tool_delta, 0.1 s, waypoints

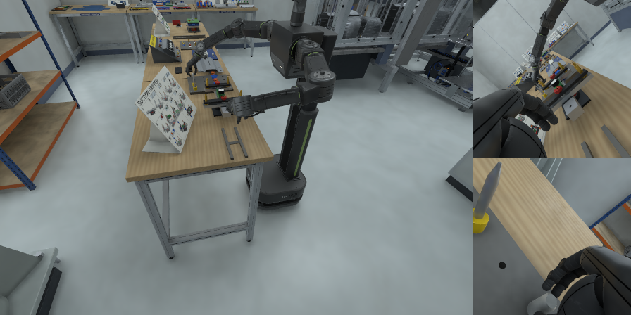R -319 665 1653, 1 100 0, -88 0 -48, 24, tips 13 22 104, 20 58 105, 5 59 105, -8 34 55, -18 33 49. L 10 524 850, -8 94 33, 23 34 -91, 52, tips 13 -7 105, 20 -71 106, 6 -72 105, -9 -34 55, -18 -33 50. Base. Camera 1595, 1 67 74, 100 -2 0

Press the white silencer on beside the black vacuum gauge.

R500500504499499500507t499497501i501503500m500502500r501500501l500500501 L501501500500500500501t500500500i500500500m500500500r500500500l500500500 B500500500
